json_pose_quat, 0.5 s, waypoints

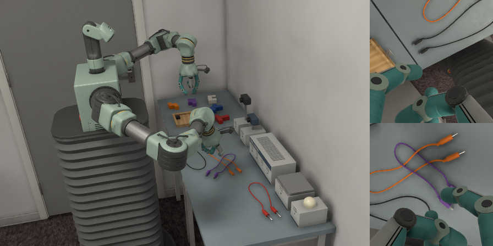R 474 -199 135, 31 35 -88, -58 -67 -47, 31, tips 0 28 103, 19 11 147, -19 11 147. L 435 122 286, 0 0 -100, 0 -100 0, 31, tips 0 -29 102, 18 -11 147, -18 -11 147. Base. Camera 123 -1620 1033, 14 88 -46, 98 -19 -7
{"right": {"position": [0.474, -0.199, 0.135], "rotation": [0.226, -0.909, 0.339, -0.085], "gripper": 0.031, "thumb": [0.000, 0.028, 0.103], "index": [0.019, 0.011, 0.147], "middle": [-0.019, 0.011, 0.147]}, "left": {"position": [0.435, 0.122, 0.286], "rotation": [0.000, -1.000, 0.000, 0.001], "gripper": 0.031, "thumb": [0.000, -0.029, 0.102], "index": [0.018, -0.011, 0.147], "middle": [-0.018, -0.011, 0.147]}, "base": [0.000, 0.000, 0.000]}

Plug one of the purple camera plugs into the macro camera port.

{"right": {"position": [0.411, -0.200, 0.061], "rotation": [0.227, -0.910, 0.338, -0.084]}, "left": {"position": [0.434, 0.121, 0.286], "thumb": [0.000, -0.028, 0.102], "index": [0.019, -0.011, 0.147], "middle": [-0.019, -0.011, 0.147]}}
